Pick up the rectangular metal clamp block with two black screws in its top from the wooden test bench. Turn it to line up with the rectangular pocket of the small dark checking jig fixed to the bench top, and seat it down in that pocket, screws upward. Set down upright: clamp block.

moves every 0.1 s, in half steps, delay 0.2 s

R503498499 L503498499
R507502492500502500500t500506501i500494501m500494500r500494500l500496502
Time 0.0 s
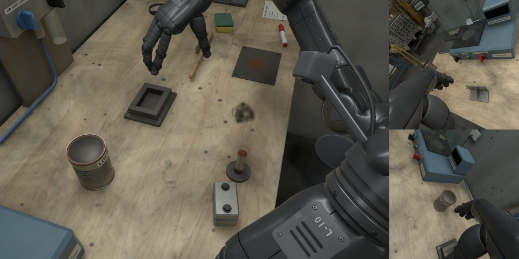C549 R496591375500600500411500454096t515488623i521606624m504606625r487607622l472604602e562581437 L517579271500600500589500546096t515512623i521394624m504394625r487393622l472396602e591568234

R513506481500504500500t500511501i500489501m500488500r500488500l500491504
R521516465500510500500t500511501i500488501m500488500r500488500
R529526446500514500500t500506500m500494500r500494500
R537538430500518500500t500512501i500495501m500498500r500495500l501496502
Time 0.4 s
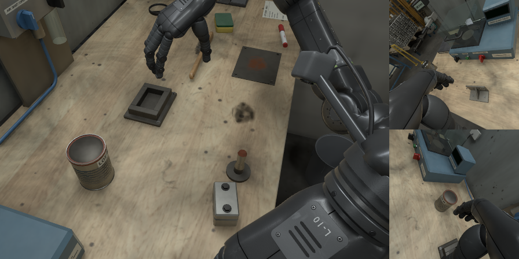C549 R498592371500600500410500457083t515498624i521595626m504596625r487596622l472597606e562580436 L517579271500600500589500546096t515512623i521394624m504394625r487393622l472396602e591568234

R542542419500520500500t500502500i500499500m500497500r500498500l501496502
R546546414499522502500t500507500i500497500m500498500r500496500
R547546412499524502500t501520499i500490500m500493500
R546546414500524500500t500499500i500499500m500497500
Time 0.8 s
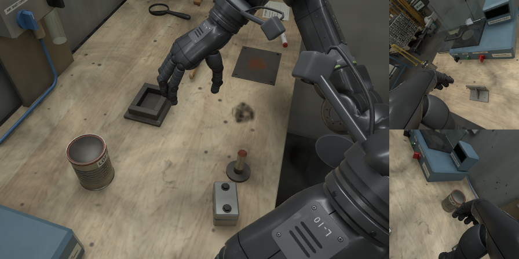C549 R505601356500600500405500469072t515504625i521591626m504592625r488592622l473592608e565571431 L517579271500600500589500546096t515512623i521394624m504394625r487393622l472396602e591568234

R547548412498524499500t500509500i500495500m500495500e492436430
R544552416498524499500t499488499i500505499m500501500e466456431
R540560421498522499500t500493499e444472428
R533566435498522499500e439484431
